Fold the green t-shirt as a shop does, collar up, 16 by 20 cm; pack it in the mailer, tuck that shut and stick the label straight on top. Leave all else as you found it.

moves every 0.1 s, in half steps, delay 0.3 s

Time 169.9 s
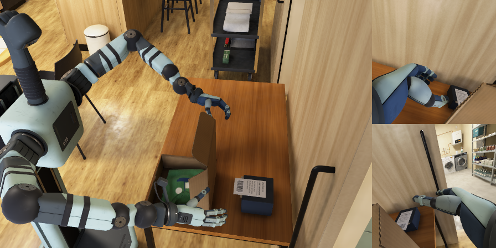C540 R513705407550543575583501444066t546519603i518596601m504599604r488602597e403658373 L527702502530543415406500467050t513492604i517430605m504429605r489429602e440660580

R498488492500502498500t495504500i500495502m500494500r500494500 L500498500500504500500
R498480486t496509500i500492501m500491500r500492500 L504498498500510498500
R496486494t499511500i500490501m500490500r500490500 L500498494500510498500
R494494506t500511500i500490500m500489500r500489500 L492498492498508500500
R492498516t500504500i500490500m500489500r500489500 L488498492498510500500
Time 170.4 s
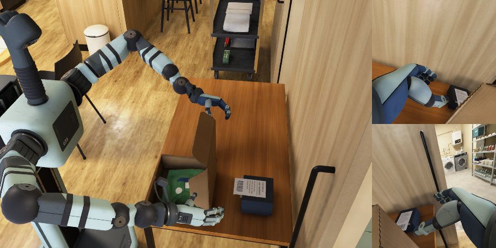C540 R513704407551542575583501444081t514494604i518588605m504588605r489588602e402658373 L528702502529543414405500468050t513492604i517430605m504429605r489429602e440661580

R490498520t500504500i500497500m500495500r500495500 L490498494500510500500
R490498522i500497500m500496500r500496500 L492500494500506500500
R490498522t500503500i500501500m499500500 L490500492500506500500
R490498522t500507500i500498500m500499500 L490498494500506500500
R490500522t499500500i500499500m500499500 L492498496500504500500
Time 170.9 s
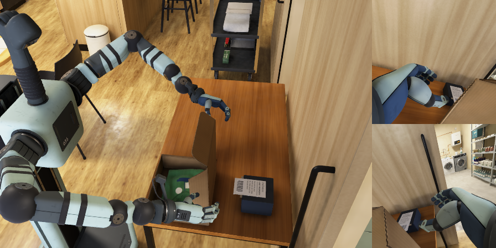C540 R512702408551542575583500444054t513506605i518573606m504572605r489573602e401657373 L526702500521542412403500477050t513492604i517430605m504429605r489429602e440661580

R490500522t500501500i500500499
R490498522t500497500i500499500 L494498498
R492498518i500499500
R492498514 L496498498t500501500
R494498512 L494498498
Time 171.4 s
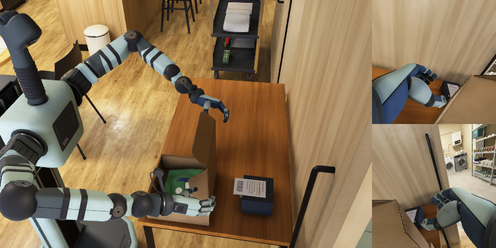C540 R510703414551542575583500444049t512510605i518572606m503571606r489571602e401655373 L525702499517542411402500481050t513492604i517430605m504429605r489429602e440661581

R494498512 L492498496
R494498510e504506500 L490498494
R494498510 L488498492
R494498510 L490498492
R496498512 L490498494
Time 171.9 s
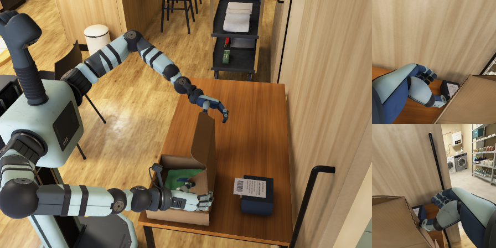C540 R508703418551542575583500444050t513508605i518571606m503571606r489571602e402654374 L524702498517542411402500481049t513491604i517430605m504429605r489429602e440661581

R496498514 L490498492t500502500
R496500512t501499500 L490498492500496500500
R498498510 L490498492
R500498510 L490500492500496500500
R500498510 L492500492500494500500t501503500
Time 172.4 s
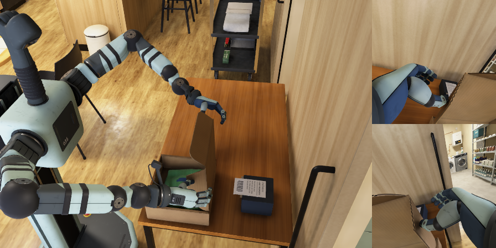C540 R508702421551542575583500444050t512509605i518571606m503571606r489571602e402655374 L522702496517542411402500481049t512491604i517430605m504429605r489429602e440661581

R498498508t501499500 L492500490500494500500
R498500508 L492500490t502503500
Rt501498500 L492498488500496500500
R500498504 L492498488500494500500
R500498504t501498500 L492498488t502503501
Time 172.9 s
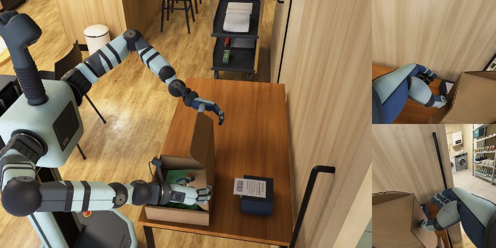C540 R508702423551542575583500444050t512508605i518571606m503571606r489571602e403654375 L520702495521542412403500476050t512491604i517430605m504429605r489429602e440660580

L494498488500498498500
R498500504 L496498486
R498500506t502498500 L496500488t502502500
L496500490
L496500490
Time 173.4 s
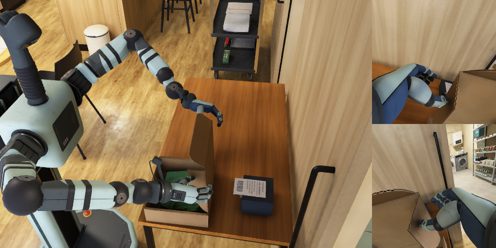C540 R508702424551542575583500444050t512508604i518571606m503571606r489571602e404654376 L519702492524542413404500473050t512492605i517430605m504429605r489429602e441659579

R498498502
L498500494
hold
hold
hold
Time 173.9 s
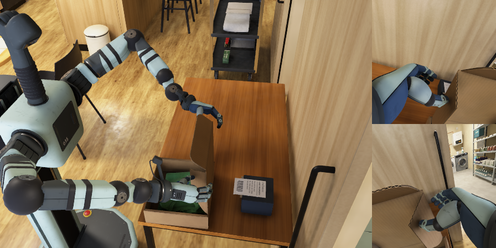C540 R508703425551542575583500444051t513508604i518571606m503571606r489571602e404654376 L518702490524542413404500473050t513492605i517430605m504429605r489429602e442659577

R496498500498506498500t501503500i500498500m500497500r500497500
R494498500498512498500t500507500i500494500m500493500r500493500
R492500502500516500500t500510500i500491500m500490500r500490500 Lt501503499
R490500502500518500500t500511500i500489500m500489500r500489500
R490500502500518500500t500510500i500494500m500494500r500495500
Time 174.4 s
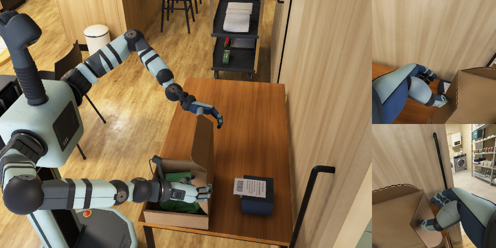C540 R508702425553542573581499441049t513509604i518570606m503569606r489570602e404654376 L519702490524542413404500473050t513492605i517430605m504429605r489429602e442659577

R490498504500516500500t500503500i500494500m500494500r500495500
R490498504500512500500t500502500i500496500r500496500
R492498504500508498500t501500500m500498500r500497500 Lt500501500
R492498506500506498500t501505499i500495499m500497499
R492500506t502510498i500493498m500496499 Lt500501501
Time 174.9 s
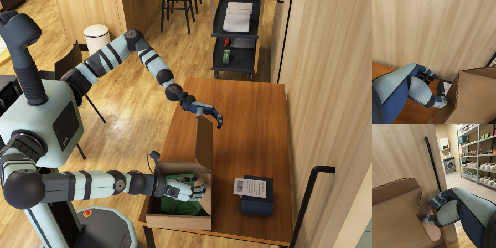C540 R506703425563542565572500430022t512523604i518558606m504557606r489558602e404651378 L519702489524542413404500473051t513493604i517430605m504429605r489429602e442659577

R494498506t501498501i500500499m500500499
R496498504t501494502i500503501m500502500 Lt500501501
R496498504500498500500t501490502i500504501
R496500504500494502500t501491502
R498500502500490502500 Lt500501500
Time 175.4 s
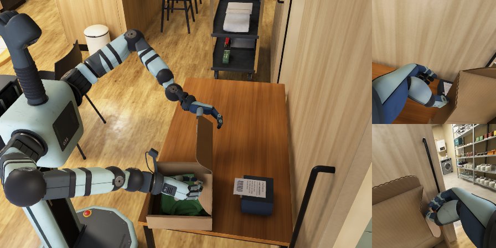C540 R505702426566542562569499428011t512530603i518553604m504554605r489556602e405650379 L519702490524542413404500473051t513493605i517430605m504429605r489429602e442659577

R500498500500484500500t501494501
R500498498500480498500
R500500496500478498500t500501500 L498498498500498500500
R498500496500478500500t499504499 L496498498500496500500
R498500496500476500500i500498500 L494496496500494502500t501501499
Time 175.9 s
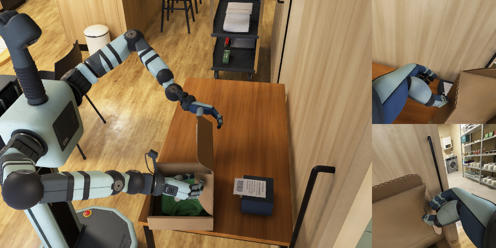C540 R505703427559542569576500435024t513519605i518556605m504556605r489556602e404651377 L519702490524542413404500473050t512492605i517430605m504429605r489429602e442659577

R498498496500476500500
R498498496500478500500i500497500 L496498494
R498500496500482500500 L496498494
R498500498500484500500i500497499 L496498494
R498498498500488500500 L498498494
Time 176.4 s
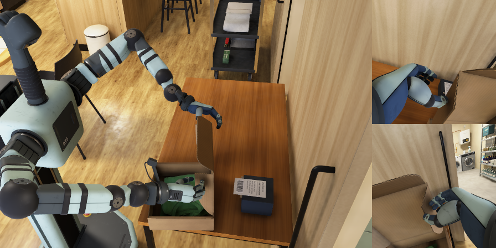C540 R505703426543542580588499452021t512523604i518557606m504556605r489556602e402655374 L518702489526543413404499471049t511491604i517430605m504429605r489429602e442658576

R498498500500490500500 L498498492t503502501
L496496492
R498498502 L496496494t503503501
L498496496
L498498496
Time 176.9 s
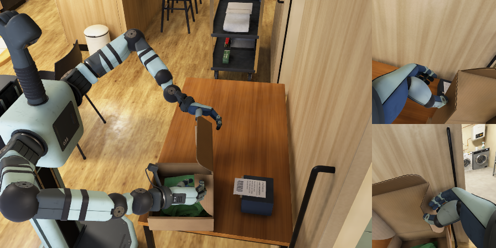C540 R504703425533542584593499464020t512523604i517554605m504556605r489556602e402657373 L518703488526543413404499471049t512491604i517430605m504429605r489429602e442658575

L498498496
Ri501500500 Lt503502500
Ri501500501
hold
Ri500500501
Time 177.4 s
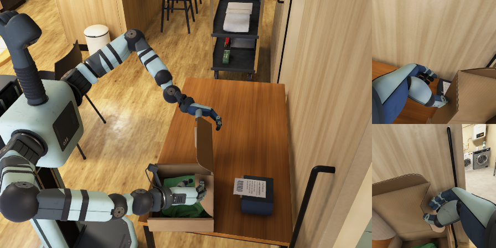C540 R504703425533542584593499464020t512523604i517554605m504556605r489556602e402657373 L518702487526543413404499471050t512492605i517430605m504429605r489429602e443657575

Lt504502500
Rt500498500i500502500m500502500r500502500
R496498504t500495500i500507499m500505500r500505500 L498498502
R494500506t500492500i500511499m500508500r500508500 L498498504
R492500508500502500500t500489500i500515499m500510500r500510500 L500498506500502498500
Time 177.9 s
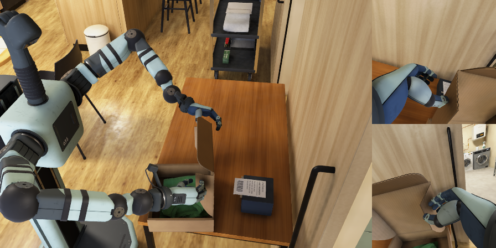C540 R504703425533542584593499464020t512523604i518555606m504556605r489556602e402657373 L517702487526543413404499471050t512492605i517430605m504429605r489429602e443657575

R492498510t500489500i500516499m500510500r500510500 L504498508t502501500
R492498512500502500500i500513499m500507500r500507500 L506498510500502500500
R492498514500504500500 L506498512t501501500
R492498516i500502500 L506498514500502500500
R492498516500502500500i500498500 L506498514500504500500t500501500
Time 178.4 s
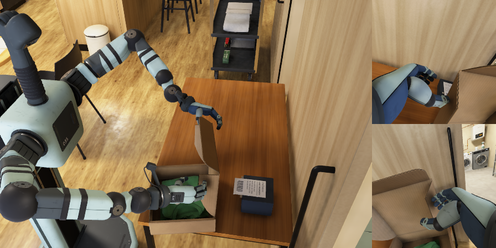C540 R503703426534542584593499463048t512510604i518574605m503568605r489569602e401656373 L518702488525542413404500472051t514493605i517430605m504429605r489429602e442658575

R492498516500502500500i500495501 L508498514
R492498516500504500500i500494501 L508500514500502500500t499500500
R492498516i500494501 L506500514500504500500
R492498514500504500500i500494501 L506500514t498499500
R494498512 L506498512500502500500
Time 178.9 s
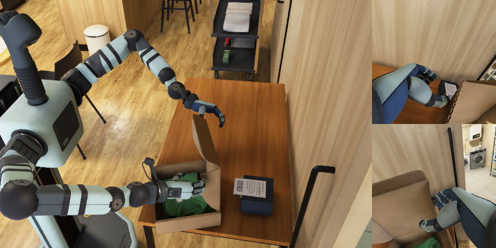C540 R501703430536542583592500460054t512508604i517577604m503571605r489571602e401655373 L521702492523543412403500475051t514493605i517430605m504429605r489429602e442659577

R496498510498502498500i501496500 L506498510500504500500
R496500506500502500500i501497500 L504498510
R496500504500502500500 L502498508
L502498506
R496498500500502500500 L502498506500502500500
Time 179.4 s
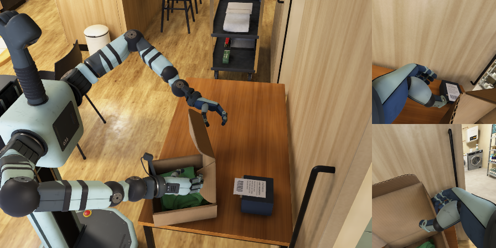C540 R501703433539542582590499457050t512508604i518570605m503571605r489571602e402654374 L523702495520543412402500478050t512492604i517430605m504429605r489429602e441660578

R496498496 L502498506
R494498492i499500500 L500498504
R494500490 L500498504
R496500488i500501500 L502498506
R498498486 L502500506
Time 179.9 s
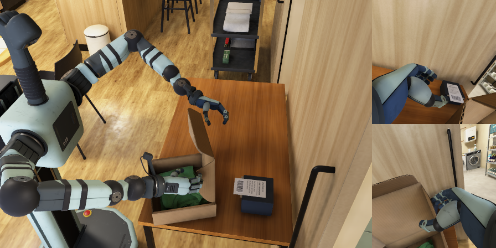C540 R500703433540542581590500456050t512508604i518569605m503571605r489571602e402653374 L524702496519543412402499479050t512492604i517430605m504429605r489429602e441660579

R500498488 L502500506
R500498488 L502498506
R500498488 L504498504
R500498488 L504498504
R502498486 L506498506
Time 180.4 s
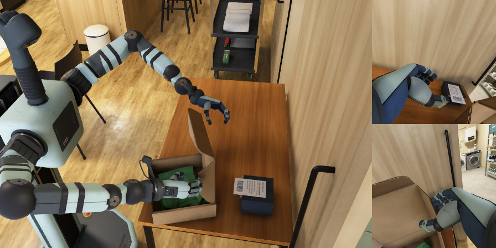C540 R500703430540542581590500456050t512508604i518570605m503571605r489571602e400654373 L525702498519543412402500479050t512492604i517430605m504429605r489429602e441661579

R504498484 L508498508
R506500482 L508498508
R506500482 L506500508
R504500484 L506500508
R500498490
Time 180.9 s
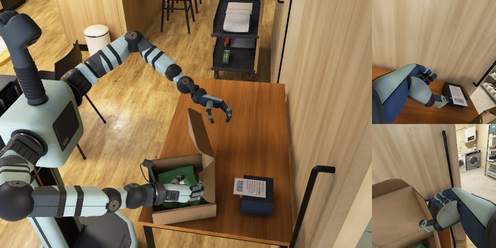C540 R501703426540542581590499456050t512508604i518570605m503571605r489571602e399655372 L528702499519543412402500479050t512492604i517430605m504429605r489429602e441661579

R498498496 L498498502
hold
hold
hold
hold
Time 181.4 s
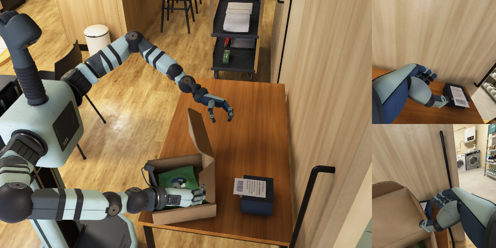C540 R502703423540542581590500456050t512508604i518570605m503571605r489571602e399656372 L529702500519543412402500479050t512492605i517430605m504429605r489429602e442661579

hold
L498498502
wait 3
B496501500
B484505500
B469510500
L486492506 B459512500
B459512500
B469510500
